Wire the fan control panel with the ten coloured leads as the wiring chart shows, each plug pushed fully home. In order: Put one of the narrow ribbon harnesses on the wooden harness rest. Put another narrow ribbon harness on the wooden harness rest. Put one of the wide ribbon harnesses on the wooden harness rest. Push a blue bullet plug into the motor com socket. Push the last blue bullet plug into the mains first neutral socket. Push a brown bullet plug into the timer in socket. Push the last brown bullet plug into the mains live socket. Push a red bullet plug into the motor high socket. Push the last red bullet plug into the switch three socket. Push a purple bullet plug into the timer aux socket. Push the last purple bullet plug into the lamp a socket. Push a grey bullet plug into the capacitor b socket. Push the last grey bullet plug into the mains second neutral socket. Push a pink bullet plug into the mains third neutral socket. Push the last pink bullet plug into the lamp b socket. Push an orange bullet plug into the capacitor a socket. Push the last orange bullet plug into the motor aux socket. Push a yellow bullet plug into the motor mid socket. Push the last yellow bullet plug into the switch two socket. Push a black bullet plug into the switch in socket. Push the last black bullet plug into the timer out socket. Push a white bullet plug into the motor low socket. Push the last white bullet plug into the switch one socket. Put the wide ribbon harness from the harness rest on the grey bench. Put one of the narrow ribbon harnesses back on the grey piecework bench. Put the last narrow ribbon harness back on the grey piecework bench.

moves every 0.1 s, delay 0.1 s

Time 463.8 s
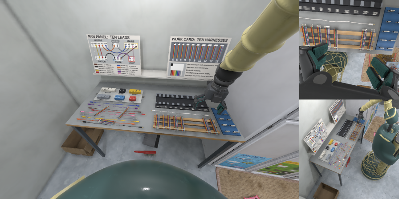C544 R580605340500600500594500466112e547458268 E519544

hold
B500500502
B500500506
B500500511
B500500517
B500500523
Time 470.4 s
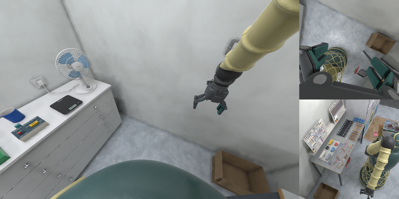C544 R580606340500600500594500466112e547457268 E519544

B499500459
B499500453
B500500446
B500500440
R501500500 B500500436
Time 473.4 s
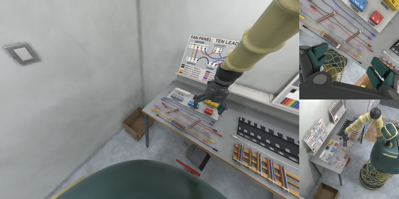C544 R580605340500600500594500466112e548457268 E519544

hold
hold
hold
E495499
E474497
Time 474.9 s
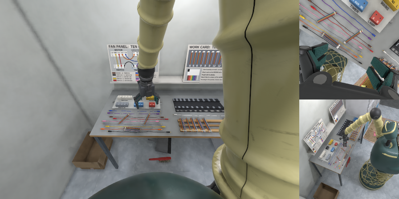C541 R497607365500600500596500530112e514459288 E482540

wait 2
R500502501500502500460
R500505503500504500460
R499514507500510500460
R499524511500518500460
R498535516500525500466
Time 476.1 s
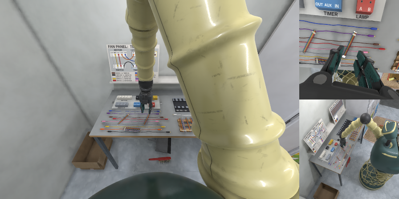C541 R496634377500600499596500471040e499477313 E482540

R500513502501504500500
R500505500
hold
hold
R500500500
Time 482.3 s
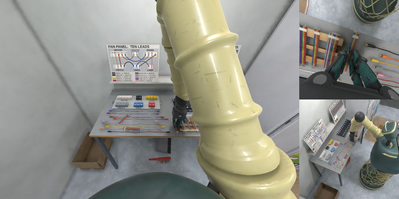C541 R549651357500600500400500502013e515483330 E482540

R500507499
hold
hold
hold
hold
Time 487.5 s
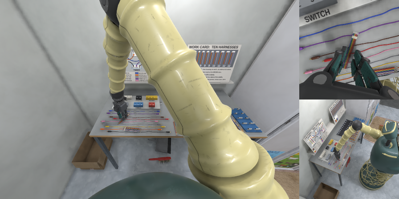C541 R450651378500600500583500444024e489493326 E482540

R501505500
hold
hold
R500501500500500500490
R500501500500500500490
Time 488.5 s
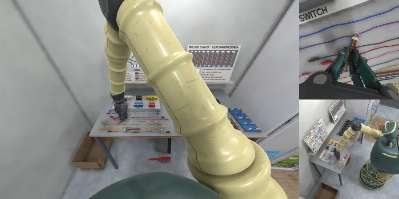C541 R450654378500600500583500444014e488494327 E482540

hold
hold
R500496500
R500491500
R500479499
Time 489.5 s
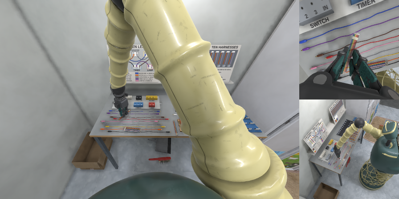C541 R455640378499600501578501438013e495484320 E482540

R554499494499524500500
R558499495500525500500
R559499496500525499500
R559500496500525499500
R559500495500525499500
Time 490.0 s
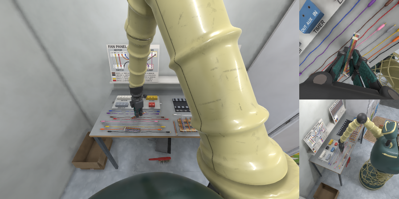C541 R484639375499600500545501410013e506477318 E482540

R559500494499525499500
R559499494499525499500
R559499495500525499500e526494504
R557500496500525499500
R556501496500525499500
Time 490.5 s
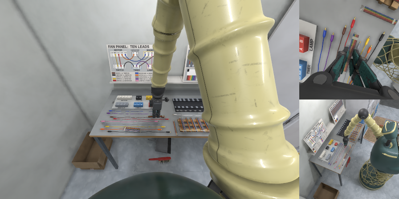C541 R520639371499600500493500400013e523472320 E482540

R557500495500525499500
R557499494500525499500
R558498494500525499500
R558498494500525499500
R558499494500526499500
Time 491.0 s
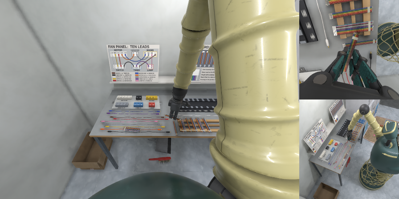C541 R548639368499600500452500412014e536471322 E482540

R558499494500525499500
R558500495500525499500e526503505
R559500497500525499500e526504507
R560501497499525499500e524506508
R560500497499525499500e522507509
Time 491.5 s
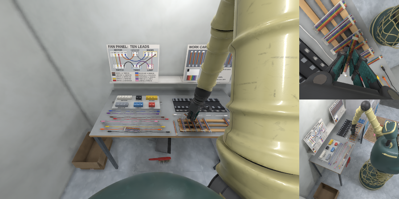C541 R583639364499600501414499449013e555472325 E482540

R559499496500525499500
R558498497500525498500
R552500497500523499500
R543503498500519499500
R530512498500513499500
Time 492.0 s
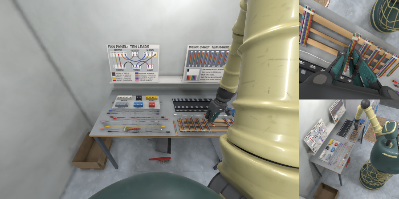C541 R611639362499600501401499489013e565475328 E482540

R516519500500507499500
R507523500500503499500
R502522500
R500515499
R498508500
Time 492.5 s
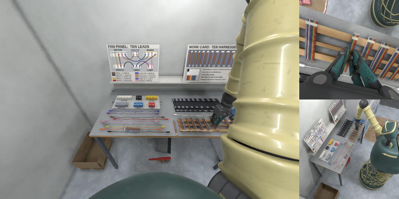C541 R621649361500600500400500502013e575483335 E482540

hold
hold
hold
hold
hold
R499500499
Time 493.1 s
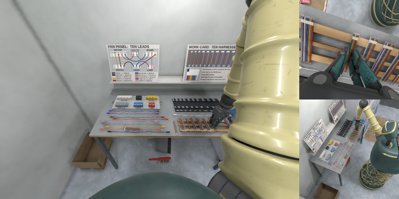C541 R620651361500600500400500502013e576484336 E482540

R499499499
hold
hold
hold
R500500500500500500514
R500500500500500500510
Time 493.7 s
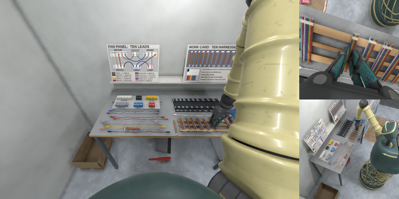C541 R620651361500600500400500502013e576484336 E482540

hold
hold
R499495499
R499488499
R498479499e487487489
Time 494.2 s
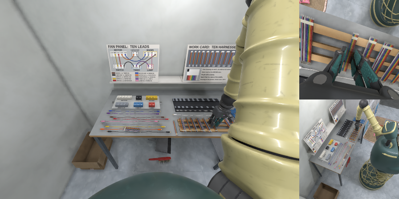C541 R620650361500600500400500502024e576484335 E482540

R496470499500499500500
R489471499499497499500
R476484498497494497500
R461495497496489496500
R448499497494485495500
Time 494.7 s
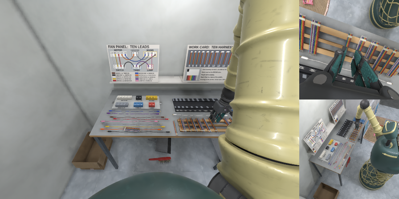C541 R614638360502600499400502497024e561477331 E482540

R440498496493483494500
R434497496493482495500e423504493
R433498495493482496500e429504486
R435499495493482498500e433506482
R435499495493482499500e440505477
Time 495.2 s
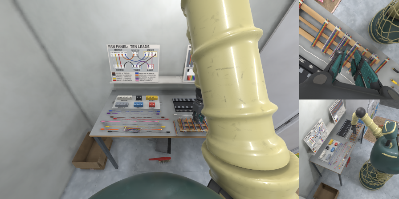C541 R582638359514598489407509465024e523479328 E482540

R434497495494482500500e450502472
R435496495495482501500e473493472
R437496496496482503500e496485476
R438497498496482504516e511482481
R437496498497483505500e511485483
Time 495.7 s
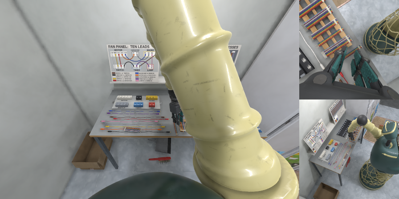C541 R543637356520597485427504432024e500476313 E482540

R435496498498483506500e507488485
R436497497499482507500e511489490
R436497497500482508500e511490492
R435496497501482509500e507491491
R435495496503482510500
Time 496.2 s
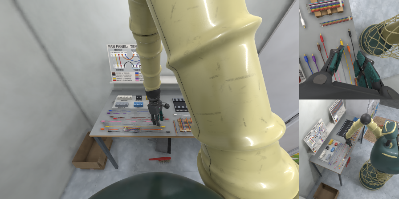C541 R508635355515598489454497411040e500472305 E482540

R435496496504482510500
R438501497504483509500
R443507497504484508500e499504507
R455511497503488507500e505506516
R472513499502492506500e506507519
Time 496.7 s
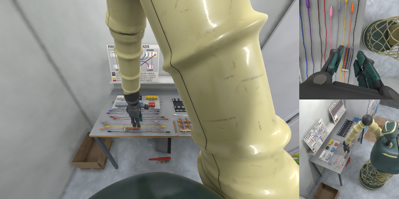C541 R476637352504600498485499401040e498473305 E482540

R485511500501496504500e503506515
R494506501501499502500e502504509
R498503501e503501505
Re503500502
hold
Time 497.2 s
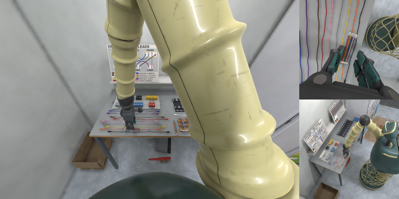C541 R470641352500600500490500401040e498475309 E482540

hold
hold
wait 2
R501500501
hold
hold
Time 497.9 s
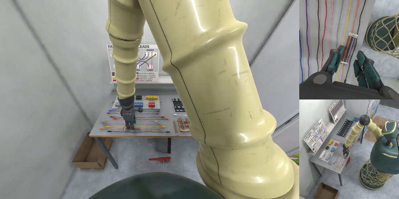C541 R470641352500600500490500401040e498475309 E482540

hold
R499504500
R499509501500499500500
R499518501
R499525501
R499523501
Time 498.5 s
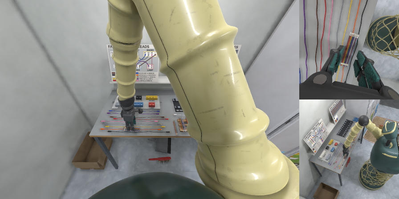C541 R470646353500600500491500400040e496478312 E482540

R499517501
R500511499500499500500
R500506499
R500503500
hold
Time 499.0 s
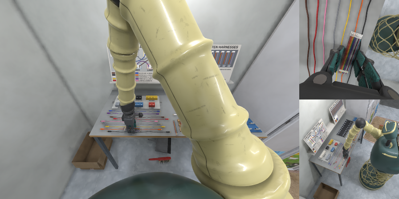C541 R470654353500600500492500400040e493484318 E482540

R500501500500500500482
hold
hold
hold
hold
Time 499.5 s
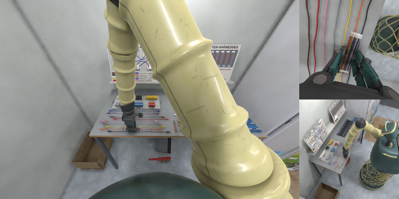C541 R470654353500600500491500400029e492484318 E482540

R500502499500500500492
hold
hold
R500497500
R500491500
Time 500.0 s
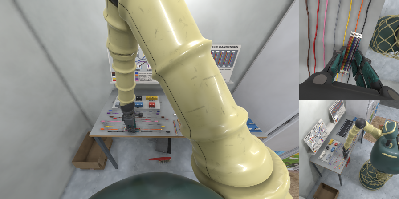C541 R470654353500600500491500400028e492483317 E482540

R501479499
R503469498500501500500
R513469499499504500500
R524477501499507500500
R538488504500510500500e528487501
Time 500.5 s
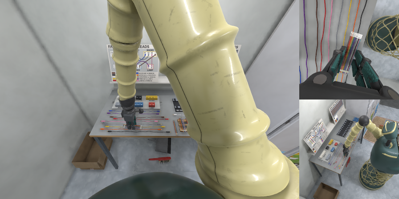C541 R474641353500600500487500401028e501474309 E482540

R550497504500513500500e529491507
R557500504500515500500e530493510
R561501504500515499500
R562500503500515499500
R561499502500516499500
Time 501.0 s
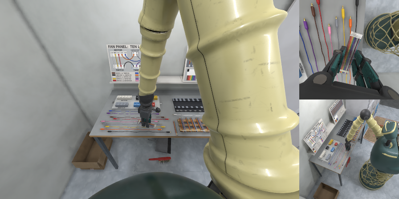C541 R500640354499600500465500406028e516470313 E482540

R559499503500516499500
R558500504500516499500
R558500505500516499500
R559500506500516498500e533499506
R559499505500516498500e533499504
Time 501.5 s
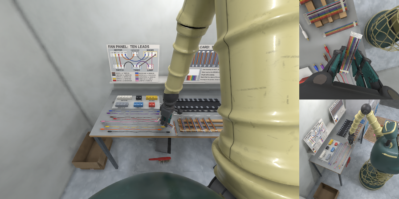C541 R532640356498600500439499421028e536468318 E482540

R560498504500516499500e532499502
R559499504501515499500e530500502
R558500505501515498500e529502504
R559500505500516498500e529503503
R560499505500516499500
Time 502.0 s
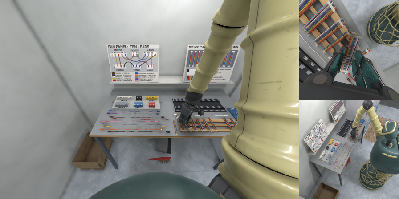C541 R568640358499600500417499445028e561469319 E482540

R561499505500516499500
R560498504500516499500
R559498504500516498500
R559499504500516498500
R560500505500516499500e528508502
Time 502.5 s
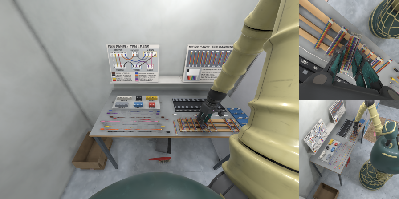C541 R600639359499600500404499473029e577471320 E482540

R560500505500515499500e529510502
R557501504500514499500e524510504
R549502503500513499500e521511506
R533509502500509499500e518512509
R520517501500505498500e516515511
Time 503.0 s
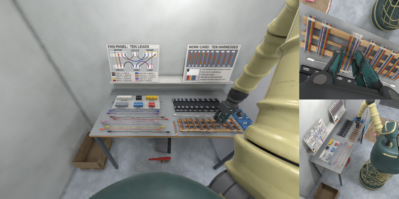C541 R628640360498600500400498497029e590476320 E482540

R509523500e514516513
R502524500e513516513
R499517500501500500500e509512509
R499509500e505507505
R499503500e502502501
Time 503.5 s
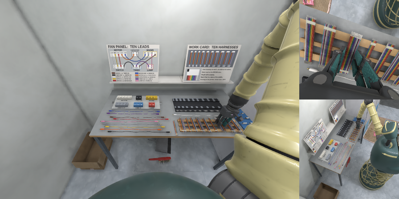C541 R633651360500600500400500501029e597484326 E482540

Re502501500
R499501500
hold
hold
R500500500500500500500
hold
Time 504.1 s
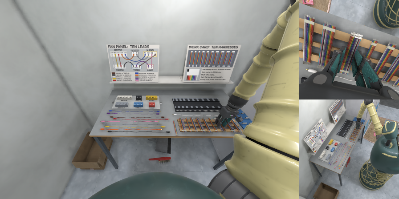C541 R633652361500600500400500501029e597484327 E482540

hold
hold
R500499500500500500500
hold
hold
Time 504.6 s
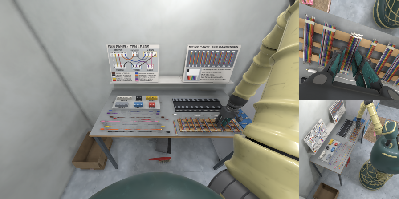C541 R633652361500600499400500502029e597484327 E482540

R499500499
R499500499500500500515
R499500500500500500510
hold
R500500500
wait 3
